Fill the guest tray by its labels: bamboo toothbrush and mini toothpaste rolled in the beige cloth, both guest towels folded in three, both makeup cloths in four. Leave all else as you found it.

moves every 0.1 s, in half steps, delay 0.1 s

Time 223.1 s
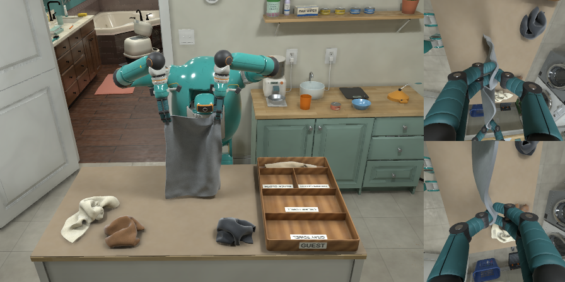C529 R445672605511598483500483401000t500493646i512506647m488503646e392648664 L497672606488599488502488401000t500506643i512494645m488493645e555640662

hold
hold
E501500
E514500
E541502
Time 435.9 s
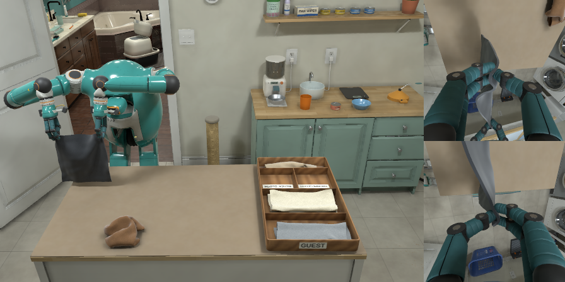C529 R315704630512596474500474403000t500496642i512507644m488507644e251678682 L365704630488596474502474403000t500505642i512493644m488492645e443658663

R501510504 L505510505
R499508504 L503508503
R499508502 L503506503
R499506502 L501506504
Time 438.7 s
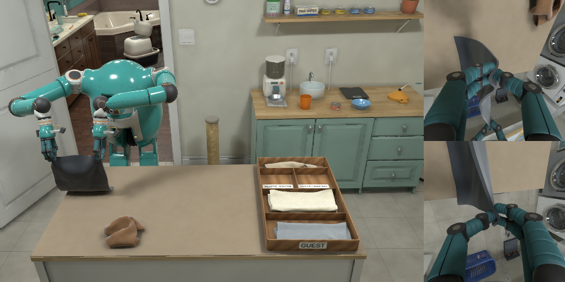C529 R315720608512592464498464407000t500496642i512507644m488507644e256688679 L366721607488592464500464407000t500505642i512493644m488492645e440668661

R499528482496500501500 L500528484496500501500
R500528485496500499500e501508502 L500528485496500499500
R501530489496500499500 L499530488496500499500
R498530492496500501500 L500532492496500501500
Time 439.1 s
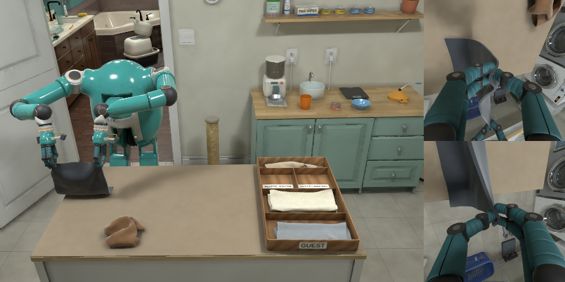C529 R315727605511591461498461408000t500496642i512507644m488507644e256690679 L366727604488591461500461408000t500505642i512493644m488492645e439671660

R500532494496500501500 L500532494496500501500
R500528494496500499500 L500528494496500501500
R499524496 L499524496496502501500
R499520496498500501500 L499518498
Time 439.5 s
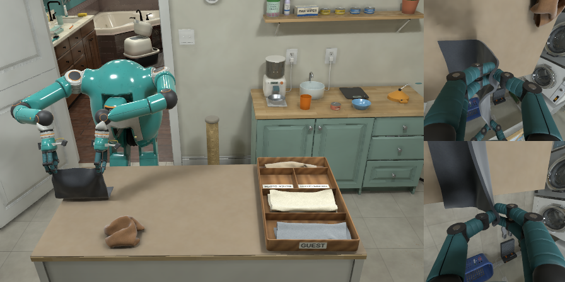C529 R315733603511590459498459409000t500496642i512507644m488507644e256694680 L365733602486590459500458409000t500505642i512493644m488492645e440675660

R499510498498500501500 L502510499
R500504500
L500500500
hold
hold
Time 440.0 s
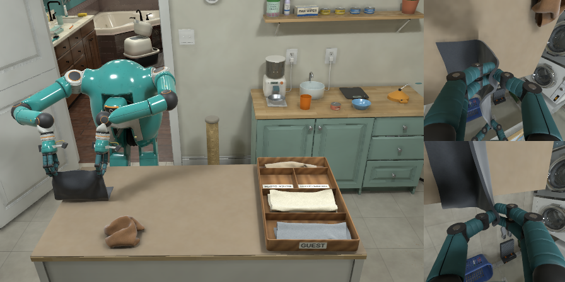C529 R315735603511590458498458409000t500496642i512507644m488507644e256695680 L366735602486590459499458409000t500505642i512493644m488492645e440676660

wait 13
Lm500515493
hold
hold
hold
R499504496 L499504496
R497508490 L500508492499498498500
R497512488 L499512490
R497512488 L497512488
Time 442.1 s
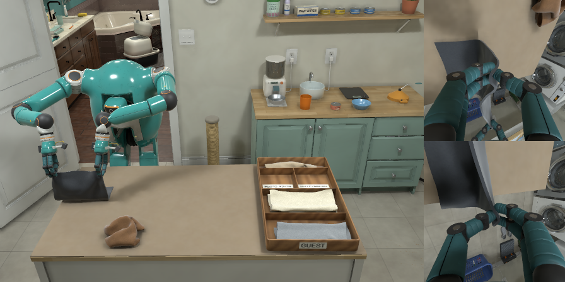C529 R314736602511590458498458409000t500496642i512507644m488507644e257695680 L366736601488590458500458409000t500505642i512493644m488492645e439676660

R497514488500498500500 L497514490
R496516493 L498516494
R498520501498500501500 L500518500498500501500
R498522507 L500522506
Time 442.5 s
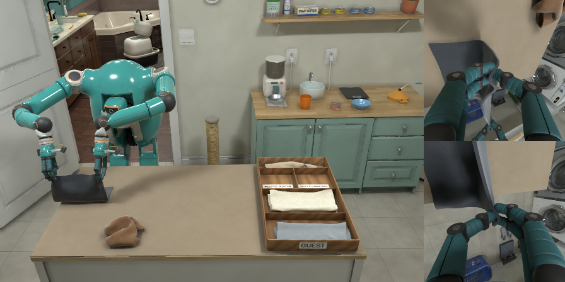C529 R314739600512590458499458409000t500496642i512507644m488507644e257696679 L365739599487590458500458409000t500505642i512493644m488492645e437678660

R499524513496500499500m500487494 L501526512496500501500
R498526517494500500500 L501528518494500502500
R499528519494500500500 L501528520494500500500
R499528521496500499500 L500528523494500500500
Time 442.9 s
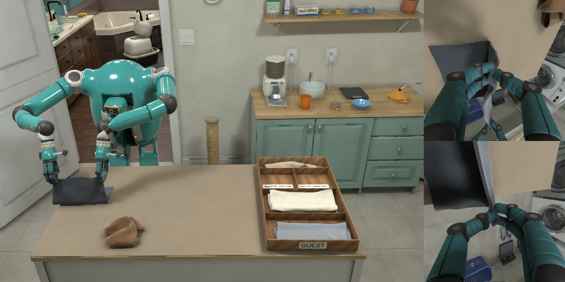C529 R314744602511589455499455411000t500496642i512507644m488507644e255699682 L365744602487589456500455411000t500505642i512493644m488492645e439681660

R500530525496500499500 L500530525494500500500
R501530527494500502500 L501530527e509508502
R500530531494500502500 L500530531496500501500
R501530533494500500500 L501528533494500500500
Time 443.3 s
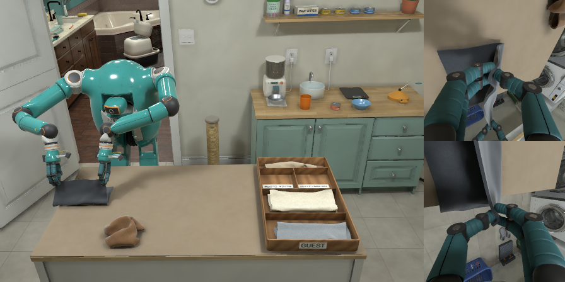C529 R314751608511587451499451413000t500496642i512507644m488507644e251704688 L365751608487587452500451413000t500505642i512493644m488492645e442684661

R501528533494500500500 L501528533494498500500
R500526531494500500500e483508521 L500526531494500500500
R500522529494500500500 L501524527494500500500
R501520527494498500500 L502520524494500500500
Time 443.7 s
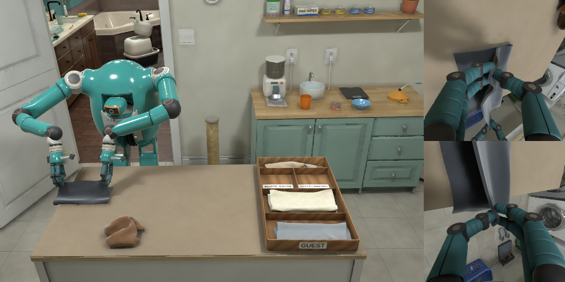C529 R314757615511584447498447415000t500496642i512507644m488507644e248707693 L365757615487584448500447415000t500505642i512493644m488492645e443689662

R500518525 L500516525494500502500
R498518525496500501500 L500518525496500501500
R500514523494500500500 L500516523496500499500
R501514520496500499500 L499514521496500499500
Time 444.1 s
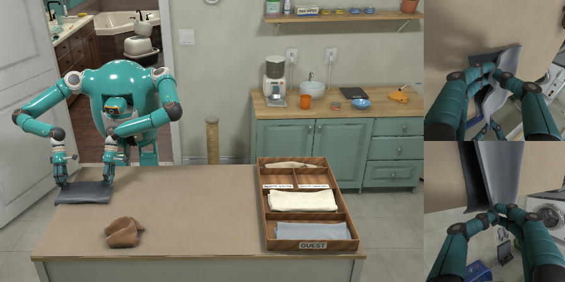C529 R314761621512582444499444417000t500496642i512507644m488507644e245710697 L365761620487582444501444417000t500505642i512493644m488492645e444692662

R500510515496500501500 L500510516496500499500
R501508510 L501508510t500484491
R500504506 L500504506498500501500
hold
